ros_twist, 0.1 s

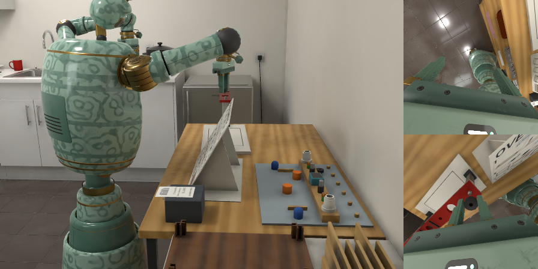R 521 -201 286, 0 0 -100, -98 -22 0, 29. L 394 295 369, 0 0 -100, 0 -100 0, 110. Base. Camera -787 -1381 609, 68 68 -28, 71 -71 -2

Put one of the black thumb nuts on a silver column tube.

right_twist: {linear: {x: 0.010, y: -0.019, z: -0.034}, angular: {x: 0.00, y: 0.00, z: 0.00}}
right_gripper: {position: 0.000}
left_twist: {linear: {x: 0.000, y: 0.000, z: 0.000}, angular: {x: 0.00, y: 0.00, z: 0.00}}
left_gripper: {position: 0.110}
cmd_vel: {linear: {x: 0.000, y: 0.000}, angular: {z: 0.00}}
